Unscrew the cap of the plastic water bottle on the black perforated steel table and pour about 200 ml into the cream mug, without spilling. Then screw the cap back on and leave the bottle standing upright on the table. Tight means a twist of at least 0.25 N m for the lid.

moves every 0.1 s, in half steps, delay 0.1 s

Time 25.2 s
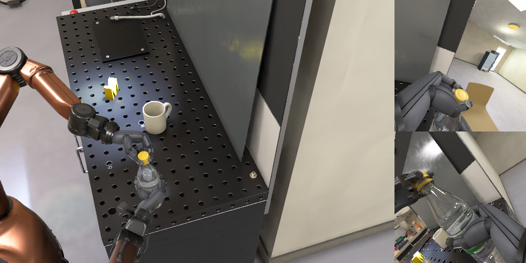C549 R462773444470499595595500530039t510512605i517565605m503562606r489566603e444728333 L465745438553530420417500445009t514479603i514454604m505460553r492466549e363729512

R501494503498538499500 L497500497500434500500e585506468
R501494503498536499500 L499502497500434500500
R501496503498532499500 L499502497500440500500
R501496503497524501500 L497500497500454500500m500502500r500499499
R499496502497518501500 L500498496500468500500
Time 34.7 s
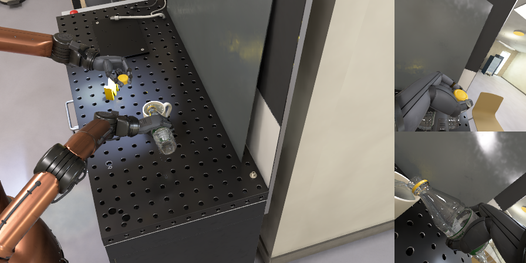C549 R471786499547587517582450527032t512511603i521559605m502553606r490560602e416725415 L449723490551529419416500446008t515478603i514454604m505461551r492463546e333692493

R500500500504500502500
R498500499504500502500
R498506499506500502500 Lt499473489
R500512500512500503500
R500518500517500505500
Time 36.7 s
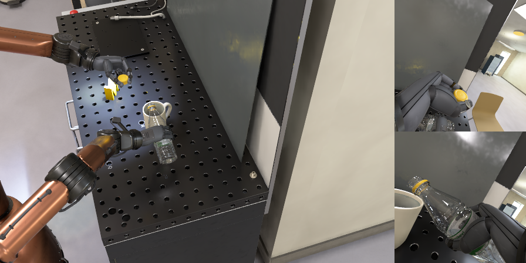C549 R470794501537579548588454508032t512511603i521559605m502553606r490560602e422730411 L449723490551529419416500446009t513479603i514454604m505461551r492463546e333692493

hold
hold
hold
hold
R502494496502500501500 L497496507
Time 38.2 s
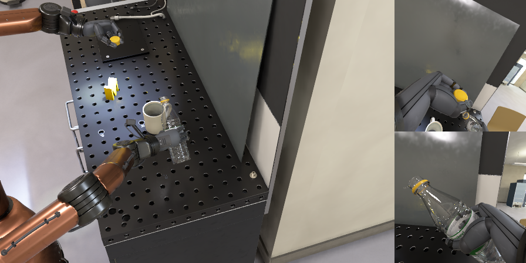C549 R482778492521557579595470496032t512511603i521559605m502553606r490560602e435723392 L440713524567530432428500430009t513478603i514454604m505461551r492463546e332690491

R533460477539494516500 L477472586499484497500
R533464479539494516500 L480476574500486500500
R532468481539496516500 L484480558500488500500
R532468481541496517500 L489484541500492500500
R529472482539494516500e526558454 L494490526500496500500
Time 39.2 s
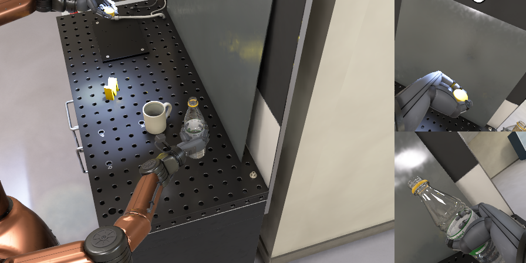C549 R498761484505499600600503495032t512511603i521559605m502553606r490560602e448743369 L435706547576529442440499420009t513478603i514454604m505461551r492463546e335695495

R506494496509500504500
hold
hold
hold
R498502499 L501502498
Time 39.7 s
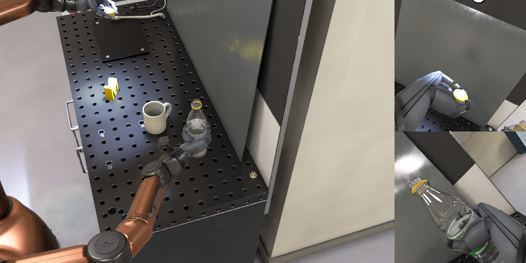C549 R499760483505493600600506496032t512511603i521559605m502553606r490560602e449747368 L435706547576529442440500420009t513478603i514454604m505461551r492463546e335694495

R498514499e500516500 L501512498e497518501
R500528500e500532500 L498528499e497534501
R500542500e500544500 L497542501e499544502
R500548500e500548500 L500550500e499544502
R500548500e500548500 L500550500e499544502
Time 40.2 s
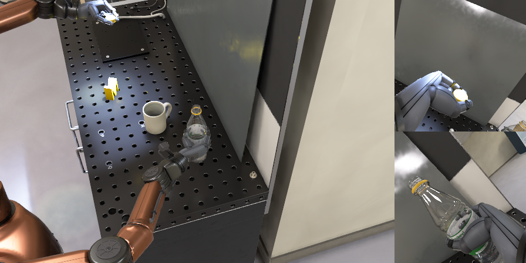C549 R499767483505493600600506496032t512511603i521559605m502553606r490560602e449753368 L435713547576529442439500420009t513478603i514454604m505461551r492463546e335701496

R500544500e500544500 L498544499e499542502
R498540499e500540500 L498540499i504519490e500540500
R499540497e500538500 L498540499e500540500
R501540498e500538500 L501538498e500540500
R500536500e500538500 L501538498e500540500
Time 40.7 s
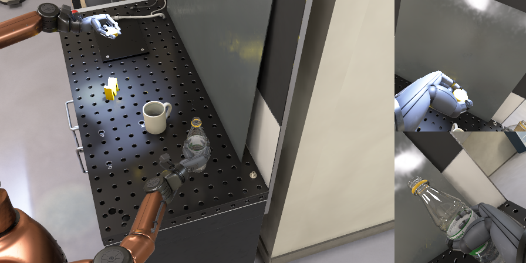C549 R499780483505493600600506496032t512511603i521559605m502553606r490560602e449766368 L435726547576529442439500420009t513478603i514454604m505461551r492463546e334712496

R500536500e500540500 L500538500e500542500
R498532499e500534500 L498532499e503540499
R500518500e500520500 L498516499e503528497
Re500510500
hold
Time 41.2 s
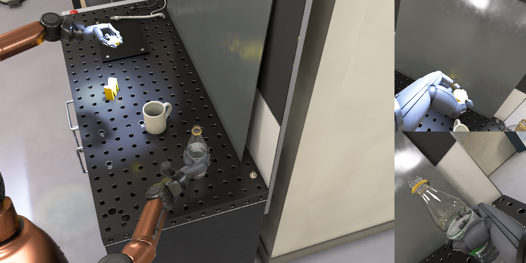C549 R499788483505493600600506496032t512511603i521559605m502553606r490560602e449775368 L435733547576529442440500420009t513478603i514454604m505461551r492463546e335722496

R498500499
L500502500
hold
R500502500
R500506500
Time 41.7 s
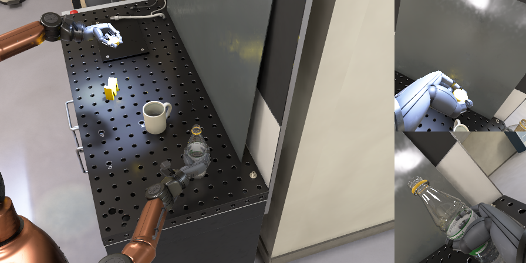C549 R499787483505493600600506496032t512511603i521559605m502553606r490560602e449775368 L435733547576529442440500420009t513478603i514454604m505461551r492463546e335722496

R498510499
R499510497
R501510498
R500508500
R500506500
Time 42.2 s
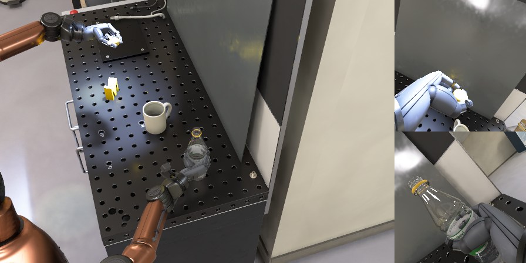C549 R499790483505493600600506496032t512511603i521559605m502553606r490560602e449777368 L435733547576529442440500420009t513478603i514454604m505461551r492463546e335722496

R498504499
R498504499
R500504500
R500504500
R500504500
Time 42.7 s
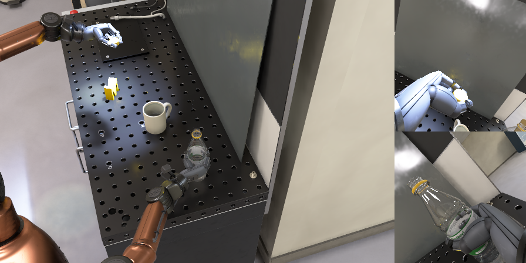C549 R499792483505493600600506496032t512511603i521559605m502553606r490560602e449779368 L435733547576529442440500420009t513478603i514454604m505461551r492463546e335722496

R500498500
hold
hold
R498498499
hold
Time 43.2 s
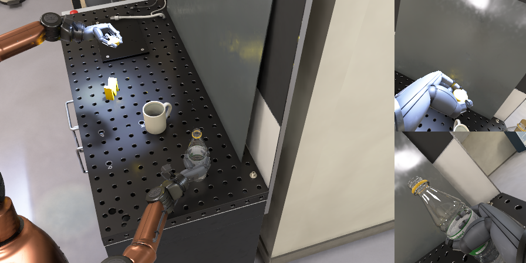C549 R499792483505493600600506496032t512511603i521559605m502553606r490560602e449778368 L435733547576529442440500420009t513478603i514454604m505461551r492463546e335723496

hold
Rt503524496i497483496m501491497r500497500
Rt500502500i500498500m500499500r500499500
R499500497t500498500i500502500m500502500r500502500
Rt500497500i501502500m500503500r500504500
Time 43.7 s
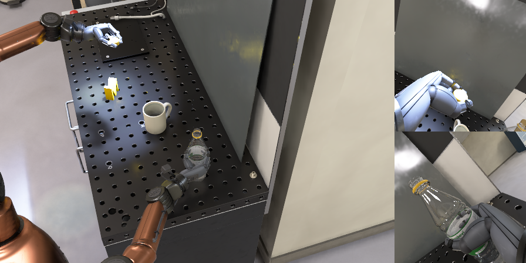C549 R499792483505493600600506496036t512509603i521562606m502555607r490561602e449778368 L435733547576529442440500420009t513478603i514454604m505461551r492463546e335723496

Rt500493500i500507499m500512498r500508500
Rt500480499i500520499m500530496r500520500
Rt500477497i499529496m500535496r500524500 Lt501472488i504519491
Rt501485498i496522497m502525498r500518500
R500498500t501497500i496508499m502509500
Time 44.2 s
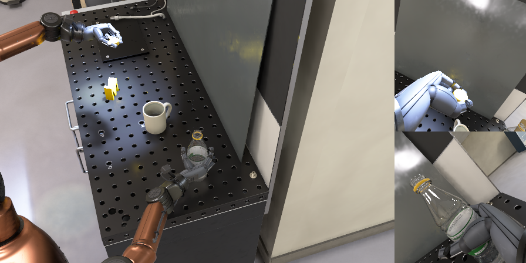C549 R499792483505493600600506496081t512488602i521587604m502587604r489584603e449778367 L435733547576529442440500420008t513478603i514454604m505461551r492463546e335722496

Rr500504500
Rt500504501i499497501m500498501
Ri500498501
hold
R499500497
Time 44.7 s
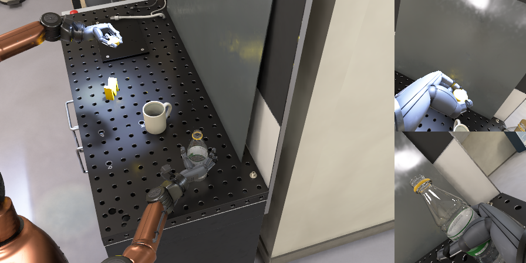C549 R499792483505493600600506496081t513490603i518590604m503590605r489590602e449778367 L435733547576529442440500420009t513478603i514454604m505461552r492463546e335722496

hold
R500498496
R500498496
R500500496
R500500496
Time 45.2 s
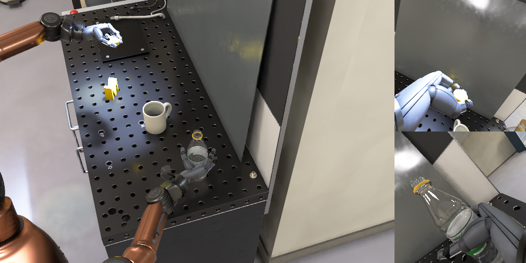C549 R499792482505493600600506496081t513490603i518589604m503590605r489590603e449778367 L435733547576529442440500420009t513478603i514454604m505461552r492463546e335722496

hold
R500498496
R500500496
R499500493
R498498488
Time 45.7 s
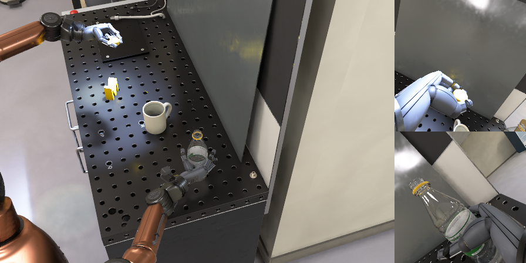C549 R499792481505493600600506496081t513490603i518589604m503590605r489590603e449778366 L435733547576529442440500420009t513478603i514454604m505461552r492463546e335723496

R498496478
R498494464
R497492451499500497500
R497488440494498498500
R496484438489498495500
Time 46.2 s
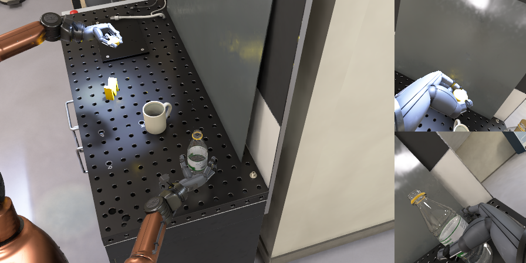C549 R498790472505494600600505496081t513490603i518589604m503590605r489590603e450776358 L435733547576529442439500420009t513478603i514454604m505461552r492463546e335723496

R495480439485498494500
R497482451485498494500
R498486464487500495500
R498492480491500496500
R499496491
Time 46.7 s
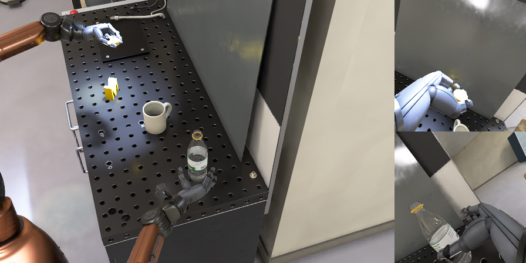C549 R497787459504506600600500496081t513490603i518589604m503590605r489590603e448764345 L435733547576529442439500420009t513478603i514454604m505461552r492463546e335723496

hold
hold
hold
hold
hold
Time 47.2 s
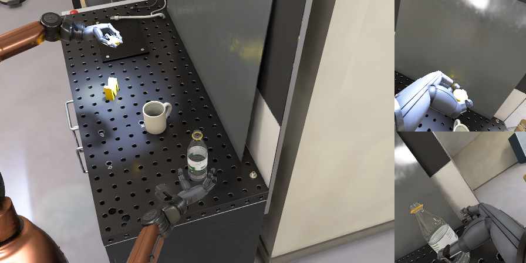C549 R497787458504507600600500496081t513490603i518589604m503590605r489590603e448763344 L435733547576529442440500420009t513478603i514454604m505461552r492463546e335723496

hold
hold
hold
hold
hold
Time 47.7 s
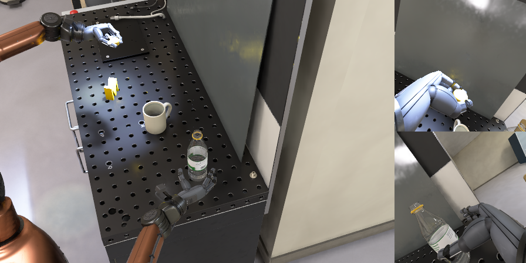C549 R497787458504507600600500496081t513490603i518589604m503590605r489590603e448763344 L435733547576529442440500420009t513478603i514454604m505461552r492463546e335722496

hold
hold
hold
hold
hold
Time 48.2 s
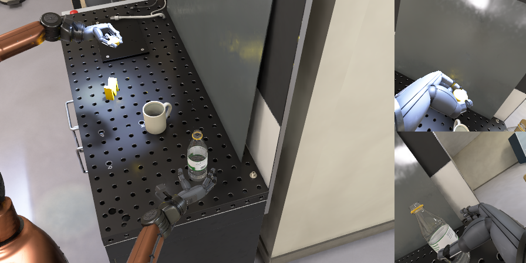C549 R497787458504507600600500496081t513490603i518589604m503590605r489590603e448763344 L435733547576529442440500420009t513478603i514454604m505461552r492463546e335723496

hold
hold
hold
hold
hold
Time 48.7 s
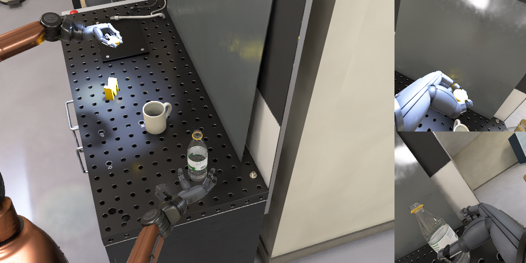C549 R497787458504507600600500496081t513490603i518589604m503590605r489590603e448763344 L435733547576529442440500420009t513478603i514454604m505461552r492463546e335723496

hold
hold
hold
hold
hold
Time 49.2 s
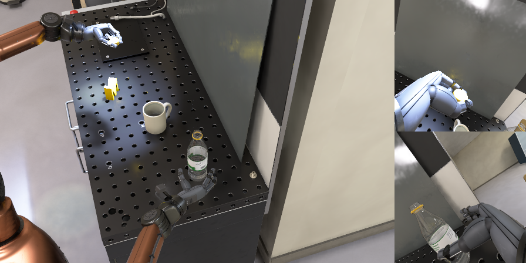C549 R497787458504507600600500496081t513490603i518589604m503590605r489590603e448763344 L435733547576529442440500420009t513478603i514454604m505461552r492463546e335723496

R493498497
R484500496
R471500492497500501500
R456502490
R444504494496500500500
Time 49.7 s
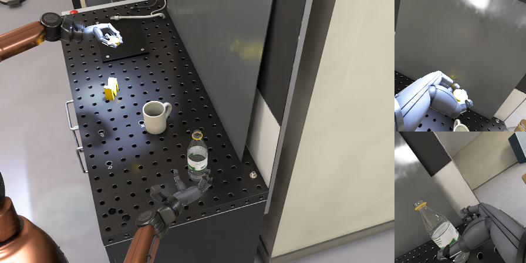C549 R493787457504508600600500496081t513490603i518589604m503590605r489590603e447761343 L435733547576529442440500420009t513478603i514454604m505461552r492463546e335723496

R435506499494500500500
R427506513494498500500
R426510528494498500500
R432514543493498501500
R439516559
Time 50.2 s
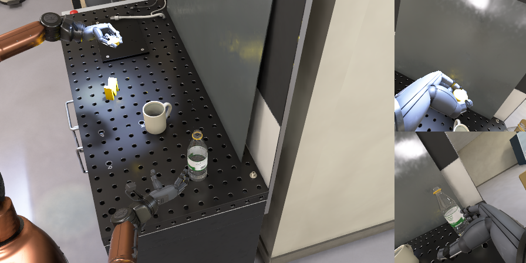C549 R475789460503513599600499497081t513490603i518589604m503590605r489590603e446755344 L435733547576529442440500420009t513478603i514454604m505461552r492463546e335723496

R450518574496498500500
R462518582496498500500
R471516585496498500500
R477518586496500500500
R484518584496500500500
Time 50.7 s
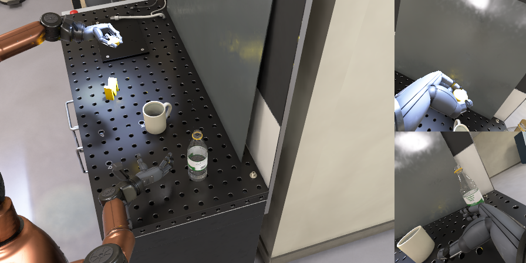C549 R463794481501517598600500499081t513490603i518589604m503590605r489590603e447757365 L435733547576529442440500420009t513478603i514454604m505461552r492463546e335722496

R491516585
R496514578498498499500
R494514571e483530562
R496512557497500501500
R497508544
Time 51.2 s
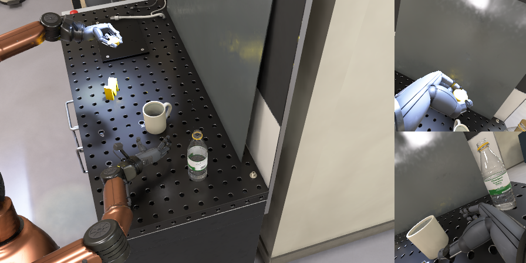C549 R460799502500519598600500500081t513490603i518589604m503590605r489590603e442764385 L435733547576529442440500420009t513478603i514454604m505461552r492463546e335722496

R498504532
R499504519
R499502508
R499500502
hold
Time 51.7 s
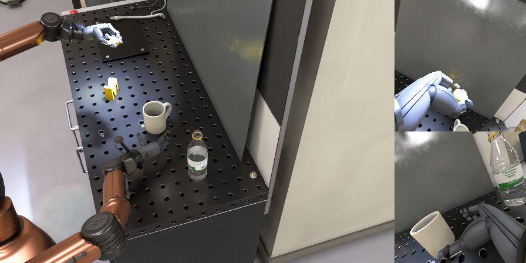C549 R460800508500520598600500500081t513490603i518589604m503590605r489590603e439766392 L435733547576529442440500420009t513478603i514454604m505461552r492463546e335722496

hold
hold
Rt500498500i500502499m500501500
Rt500493498i500508496m500505498r500503498
Rt498486493i500517490m500513493r500508495
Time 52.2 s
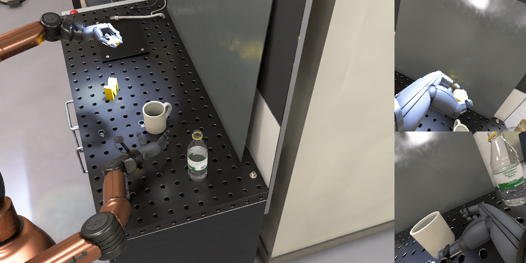C549 R460800508500520598600500500081t513488603i518589604m503590605r489590602e439766392 L435733547576529442440500420009t513478603i514454604m505461552r492463546e335722496

Rt499483489i500518488m500517488r500515491
Rt498486489i500516488r500515490
Rt499492492i500508492m500510492 Li504518491
Rr500507494
Ri500502498r500505496
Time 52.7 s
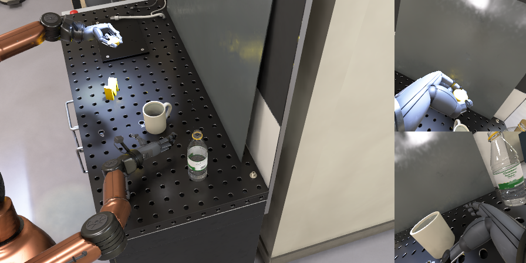C549 R460800508500520598600500500081t511470590i518609591m503609592r489607591e439766392 L435733547576529442440500420009t513478603i514454604m505461552r492463546e335722496

Rt502499499
R500500506
R498502514
R498506530
R500508546
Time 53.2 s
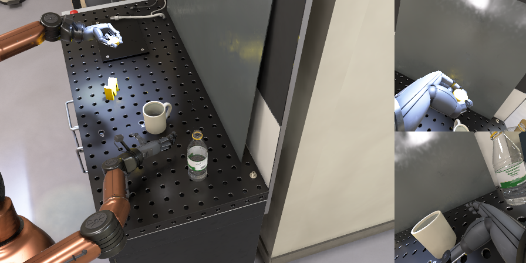C549 R460801511500520598600500500081t512469589i518610590m503611591r489611588e439767394 L435733547576529442440500420009t513478603i514454604m505461552r492463546e335722496

R499510554
R500508552
R500506546
R500504537
R500502532
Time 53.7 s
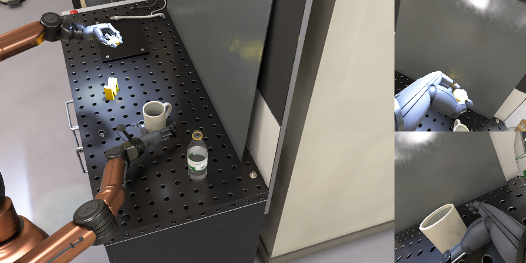C549 R460803524500520598600500500081t512469589i518610590m503611591r489611588e431772406 L435733547576529442440500420009t513478603i514454604m505461552r492463546e335722496

R500500530
R499500528
R500500526498500499500
R500500522
R500500515
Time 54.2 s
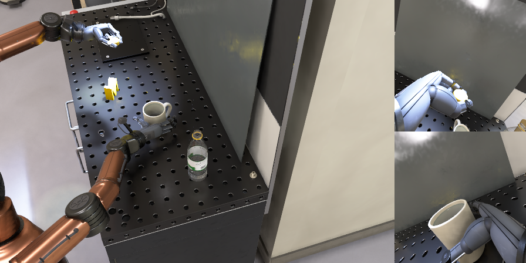C549 R460803532500521598600500500081t512469589i518610590m503611591r489611588e423776413 L435733547576529442440500420009t513478603i514454604m505461552r492463546e335722496

R500500506
hold
Rt499500500
Rt500501500
Rt500501501i500497502m500497502r500497502
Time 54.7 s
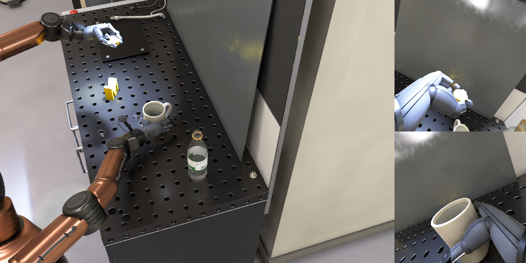C549 R460803534500521598600500500081t512469589i518610590m503611591r489611588e421777416 L435733547576529442440500420009t513478603i514454604m505461552r492463546e335722496

R501500503t501505504i500494504m500495504r500494504
R500500504i500495504m500495504r500494504
Rt501500500i500496504m500495504r500495504
Rt500498498i500497503m500495504r500496504
Ri500495504m500495504r500496503
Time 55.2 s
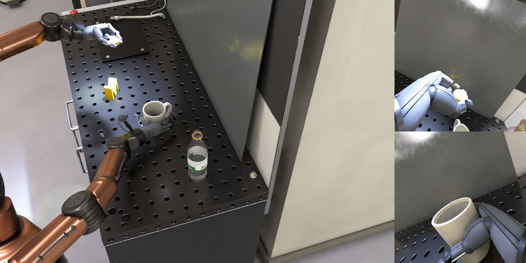C549 R460803534500521598600500500081t513471591i518605594m503605596r489604593e420778416 L435733547576529442440500420009t513478603i514454604m505461552r492463546e335722496

Ri500493505m500495504r500495504
Ri500494504m500495503r500494504
Ri500493504m500494503r500495503
Ri500493504m500494503r500494503
Ri500494504m500495503r500494503
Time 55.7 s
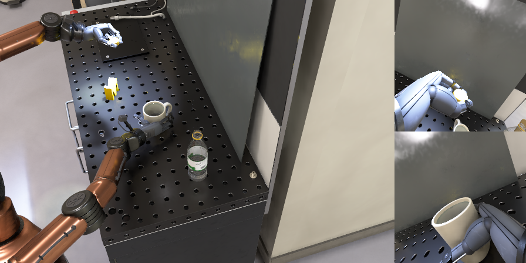C549 R460803534500521598600500500081t513469590i518596601m503597601r489597598e420778416 L435733547576529442440500420009t513478603i514454604m505461552r492463546e335722496

Ri500500499m500496503
Ri500501499m500496503r500496502
Ri500500499m500495502r500496501
Rm500494501r500496501
Rm500494500r500495501
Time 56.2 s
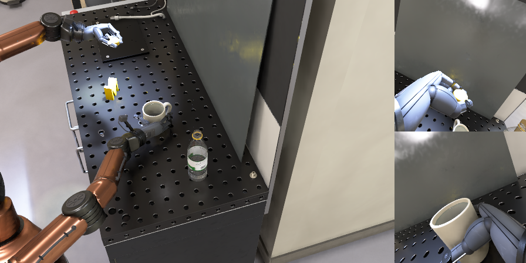C549 R460803534500521598600500500081t512469589i518596601m503589605r489590602e420778416 L435733547576529442440500420009t513478603i514454604m505461552r492463546e335722496

Rr500494500
Ri500500499m500496500r500495500
Ri500500499m500495500r500495500
Ri500500499m500495500r500494500
Ri500500499m500495500
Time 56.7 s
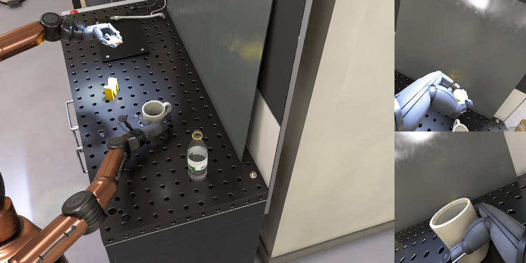C549 R460803534500521598600500500081t512469589i518595602m503582605r490582602e420778416 L435733547576529442440500420009t513478603i514454604m505461552r492463546e335722496

Ri500500499m500495500r500495500
Ri500500499m500495500r500499500
Ri500500499m500495500
Rt500507505i500488505m500498500r500498500
Rt500518511i499479506m500493499r500495501
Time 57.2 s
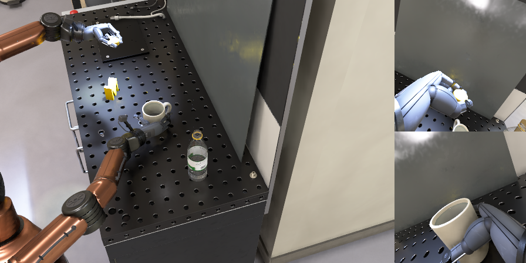C549 R460803534500521598600500500081t512469589i518595602m503577605r489579602e420778416 L435733547576529442440500420009t513478603i514454604m505461552r492463546e335722496

Rt501530515i499472506m500489498r500493501
Rt502529513i499480503m500487498r500497500
Rt503530511i499481503m500486498r500494500
Rt502525506i499482502m500487498r500499500
Ri499481502m500486498r500501500
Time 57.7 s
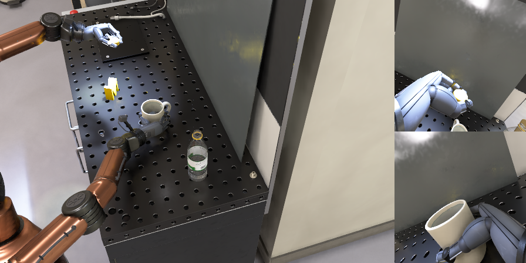C549 R460803534500520598600500500078t513486601i517580607m503573605r489574602e420778416 L435733547576529442440500420009t513478603i514454604m505461552r492463546e335722496

hold
R500498500t500521504i500483501r500497500
hold
R500496500i500482501r500498500
R501494498
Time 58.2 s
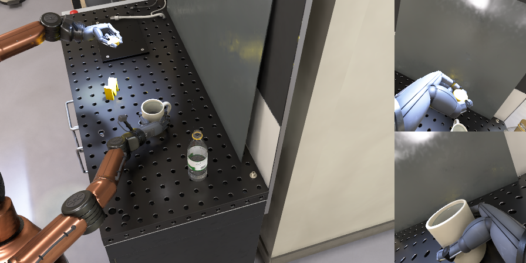C549 R460803534500521598600500500074t513488602i517577607m503573606r489575602e420778416 L435733547576529442440500420009t513478603i514454604m505461552r492463546e335722496

Rt499518503i500486501m501484497
R501492498t498517503r500497500
hold
R501490498
hold
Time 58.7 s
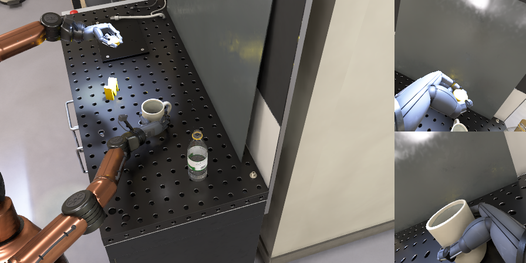C549 R460803534500521598600500500074t512489602i517577607m503573606r489575602e420777416 L435733547576529442440500420009t513478603i514454604m505461552r492463546e335722496

hold
hold
hold
hold
Rt500516503r501496501
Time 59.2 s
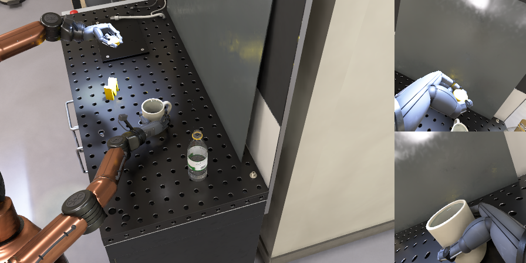C549 R460802534500521598600500500074t512489602i517577607m503573606r489575602e420777416 L435733547576529442440500420009t513478603i514454604m505461552r492463546e335722496

hold
Rm500484498r501494501
hold
hold
hold
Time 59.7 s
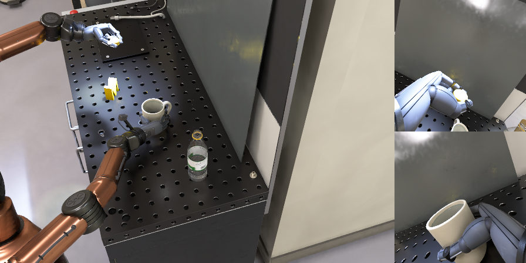C549 R460802534500521598600500500074t512489602i517577607m503573606r490575603e420777416 L435733547576529442440500420009t513478603i514454604m505461552r492463546e335722496

hold
R499492497
R500490496503500499500
R499486493
R498482488
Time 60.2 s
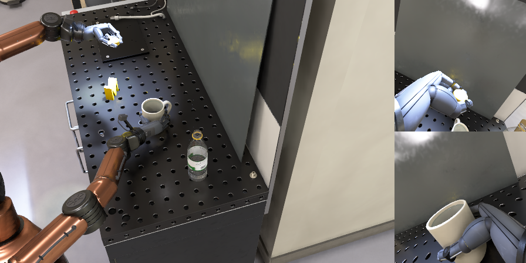C549 R460802534500520598600500500074t512489602i517577607m503573606r490575603e421777416 L435733547576529442440500420009t513478603i514454604m505461552r492463546e335722496

R498476480503502499500
R497476471
R494472463503504499500
R494470456503506499500
R491472449502506501500
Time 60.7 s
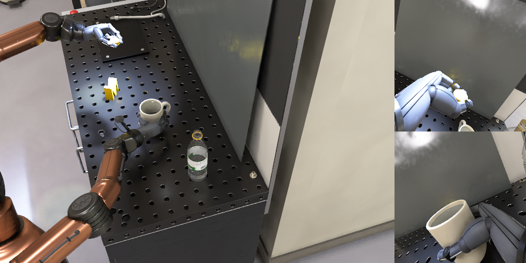C549 R459796527503518598600499497074t512489602i517577607m503573606r490575603e427771410 L435733547576529442439499420009t513478603i514454604m505461552r492463546e335722496

R490472442500508500500e533466453
R492472436500510500500
R493474434500510500500
R495476433500512500500 L506500496502500501500
R497476434500512500500 L515502491504502502500
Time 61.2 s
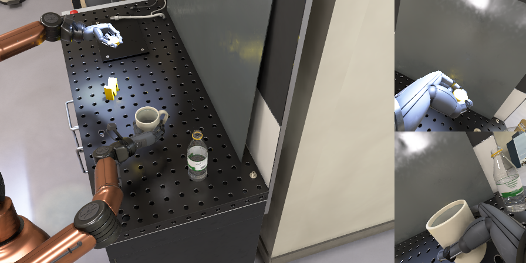C549 R458790510512517598599499488074t512489602i517577607m503573606r490575603e435761398 L435733547576529442439500420009t513478603i514454604m505461552r492463546e335723496

R504476434500512500500 L528504484506504500500
R508476434500514500500 L539508479508506501500
R511478433500516500500 L555512471512510503500
R514478436500516500500 L568514466514512504500
R515478437500514500500e510482461 L579518461516512502500
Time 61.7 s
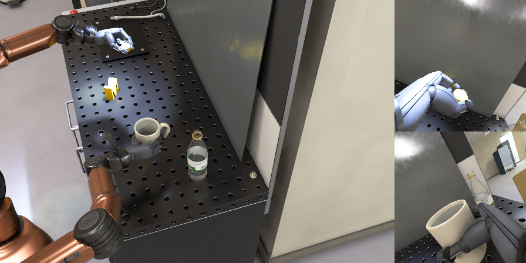C549 R460784492524517595597499475074t512489602i517577607m503573606r490575603e439753386 L446736542571535440434504425009t513478603i514454604m505461552r492463546e340724498

R516480435500516500500 L585518457518512503500
R517480433500516500500 L588518454520512504500
R520478437500514500500 L588520456518514503500t501470487i504520491
R523480440500514500500 L586522456518514503500t500472488i503518491
R524484443500514500500 L581522456518512503500
